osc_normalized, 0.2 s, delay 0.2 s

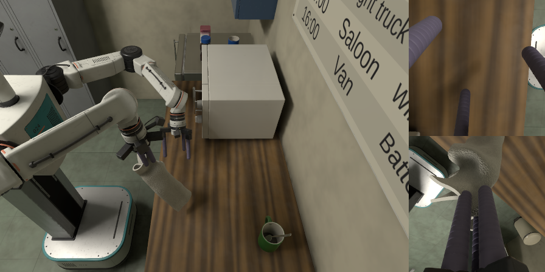R 549 -184 1158, 14 0 -99, 99 0 14, 12. L 622 18 930, 2 -53 -85, -97 -22 12, 110. Camera 725 -676 1842, 1 66 -75, 100 -1 0

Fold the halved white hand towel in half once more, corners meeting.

[-0.041, 0.000, 0.005, 0.000, -0.213, -0.001, 0.88, 0.000, 0.000, 0.000, 0.000, 0.000, 0.000, -0.90]
